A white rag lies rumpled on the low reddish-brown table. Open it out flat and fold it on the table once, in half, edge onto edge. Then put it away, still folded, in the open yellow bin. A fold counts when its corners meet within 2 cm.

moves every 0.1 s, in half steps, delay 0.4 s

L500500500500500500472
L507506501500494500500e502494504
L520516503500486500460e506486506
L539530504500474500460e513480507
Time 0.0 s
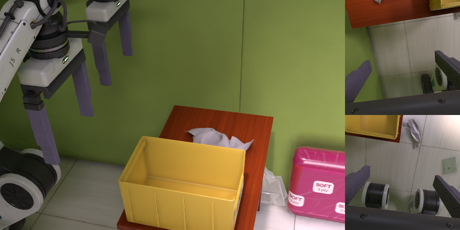C536 R452628410500600500473500404128e422591348 L465635482500600500473500404128e423598537

L558546507500460500460e520478503
L573556508500452500460e526480497
L578560509499446498460e525496484
L580562509499444498460e524518469
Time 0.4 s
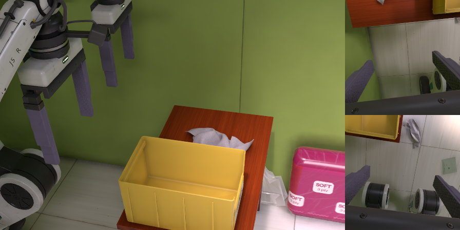C536 R452628410500600500473500404128e422590348 L468638482500600500480500402107e424596538

L582564508501444497469
L580562509501446497500
L575560507501450497500
L562550505501458497500
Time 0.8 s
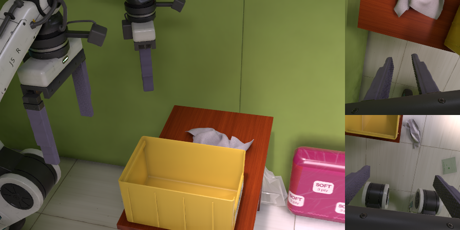C536 R452628410500600500473500404128e422590348 L483650484499600500518500402027e429593536

L543534504501470497500
L524518503501484497500
hold
hold
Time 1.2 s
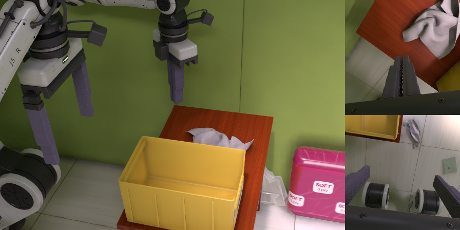C536 R452628410500600500473500404128e422591348 L498662485499600500551501414003e436599525

L500500500499500498500
hold
hold
R500506500 L500506500
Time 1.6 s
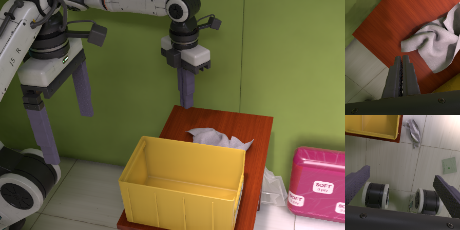C536 R452628410500600500473500404128e422591348 L505667486499600501563501422003e438601520

R500520500e500518500 L500520500e500518500
R500536500e500536500 L500536500e500536500
R500546500e500544500 L500546500e500544500
R500548500e497544499 L500548500e499544498
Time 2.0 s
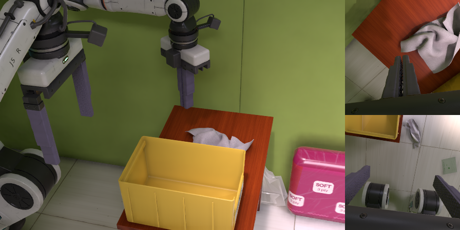C536 R452628410500600500473500404128e422591348 L505667486500600500563500422003e438601521

R500544500e497542499 L499544498e499542498
R500536500e500538500 L500536500e501538502
R500522500e504530503 L502522499e502532504
hold
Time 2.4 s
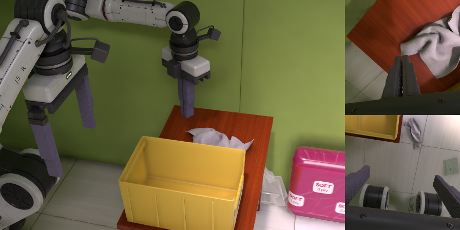C536 R452637410500600500473500404128e422597347 L505676486500600500563500422003e438607521

L500498500
hold
R500502500
hold
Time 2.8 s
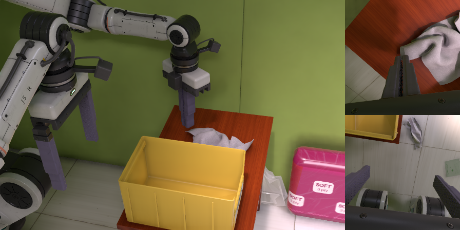C536 R452644410500600500473500404128e422606347 L505683486500600500563500422003e438616521

L500508500
L500522500
L500534500
L500536500
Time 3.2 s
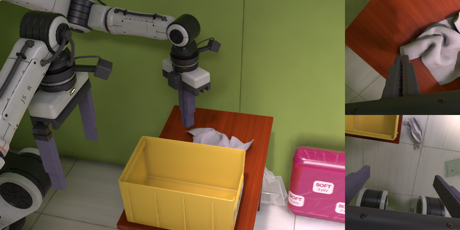C536 R452643410500600500473500404128e422606348 L505682486500600500563500422003e438616521

L500530500
L500522500
L500512500
hold
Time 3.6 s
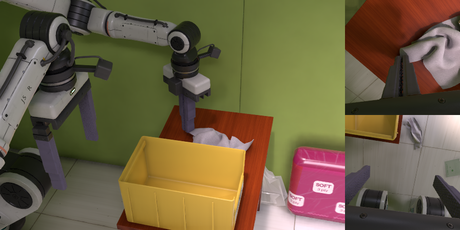C536 R452643410500600500473500404128e422606348 L505688486500600500563500422003e438617520

hold
L498508505500506500500
L498508513500516500500
L496508523501530502500
L496508530501540502500
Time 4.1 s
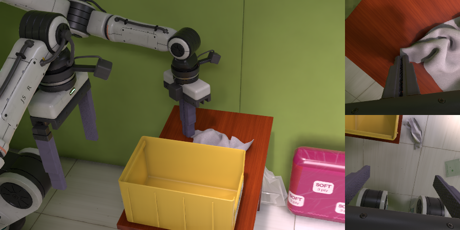C536 R452643410500600500473500404128e422606348 L505691486500600500563500422002e437618519

L496506534501546502500
L497506536501548502500
L502506538501550502500
L507506542503550501500
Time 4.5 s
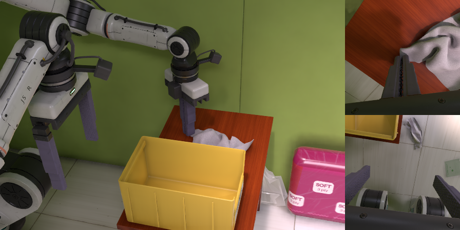C536 R452643410500600500473500404128e422606348 L505691488501600500553499415003e437618521

L513506545503550501500
L521506546501550502500
L521506543501548502500
L520506541503544501500
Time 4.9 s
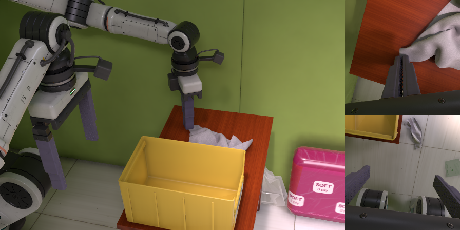C536 R452643410500600500473500404128e422606348 L505691495501600499519499402003e436615525

L516506533503534501500
L508506523502522499500
L502506512502510499500
hold
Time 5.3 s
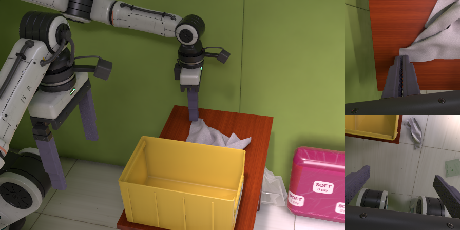C536 R452643410500600500473500404128e422606348 L509691504500600499482499402003e438611526

hold
hold
L499494503501500502507
L498482501501500502540
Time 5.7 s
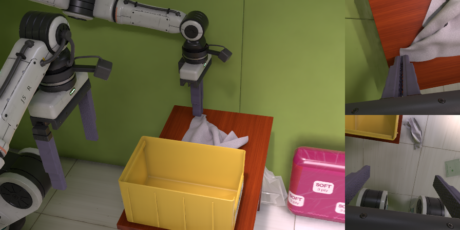C536 R452643410500600500473500404128e422606348 L512691508501600499465500406003e439610525

L499468489501500497500
L499464478498500492540
L496476468497500490540
L496488459496498489540
L496494452494498485540
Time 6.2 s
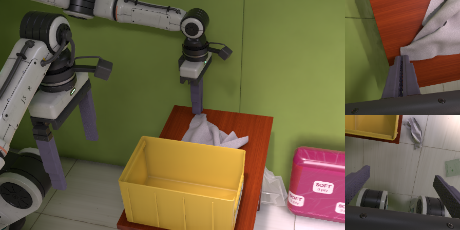C536 R452643410500600500473500404128e422606348 L512688508500600500465500406003e440609526

L495496450494498485540e483502514
L495498450495498487540
L496498455495498487540
L497498465496498489540
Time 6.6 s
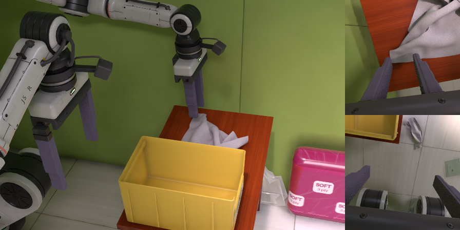C536 R452643410500600500473500404128e422606348 L511683500509600498466501406043e436609530

L497498479497498495540
L499500489499500498540
L501500497499500498531
hold
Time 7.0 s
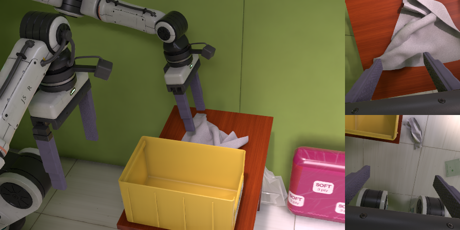C536 R452643410500600500473500404128e422606348 L510683491519598495467501406083e433610532

hold
L498502501
hold
L500500500
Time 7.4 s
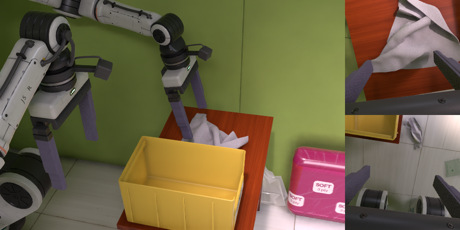C536 R452643410500600500473500404128e422606348 L510682488522597494468501405124e432611532

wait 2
L500510500
L500520500499500498500
L497530499500500496500
L499534498499500494500
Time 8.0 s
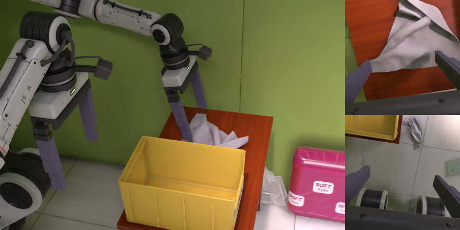C536 R452643410500600500473500404128e422606348 L510682488522597494468501405128e432611532

L499528498
L500514500
L506506499499500498500
L516506496
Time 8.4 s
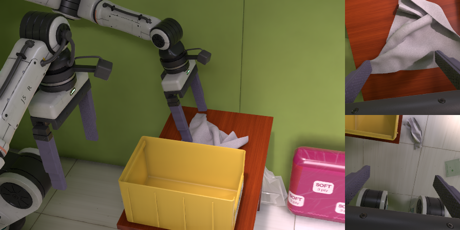C536 R452643410500600500473500404128e422606348 L510686488523597494468502405128e430612532

L533504489500498496500
L548504483500498491500
L557504480499498489500
L564504479499498489500
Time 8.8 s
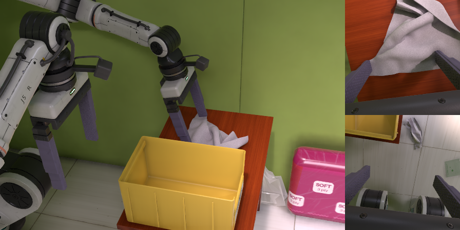C536 R452643410500600500473500404128e422606348 L510690488525596492468501405128e430614532

L565504478499498489500
L564504476499498489500
L564504476498498488500
L564506476498498488500
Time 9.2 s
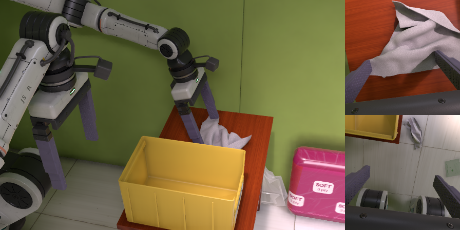C536 R452643410500600500473500404128e422606348 L520690484530595490469500405128e434616526

L565506478499496489500
L564506476499496489500
L563506477497498490500
L557506480497498490500
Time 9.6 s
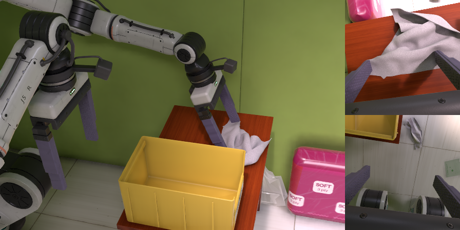C536 R452643410500600500473500404128e422606348 L532690480536593489470500405128e440617516

L543508483498498492500
L526508490499500494500
L511508496
L504508498
